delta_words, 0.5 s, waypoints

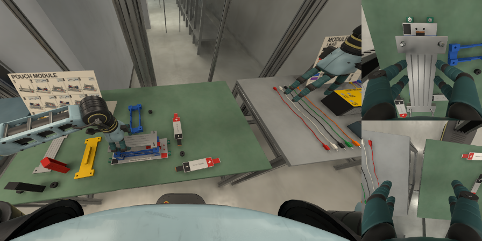R 440 280 322, 0 100 0, -97 0 -25, 112, tips 19 -66 131, 19 66 131, -19 66 131, -19 -66 131. L -247 488 235, 0 100 5, -12 -5 99, 50, tips 19 33 131, 19 -34 131, -19 -34 131, -19 33 131. Base. Head 0 54. Camera 620, 0 81 58, 100 0 0

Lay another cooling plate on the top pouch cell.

R near 1t500500500i500500500m500500500r500500500 L down 10 near 1 tipaway 0 close 15t500487498i500520496m500520496r500480496 B500500500
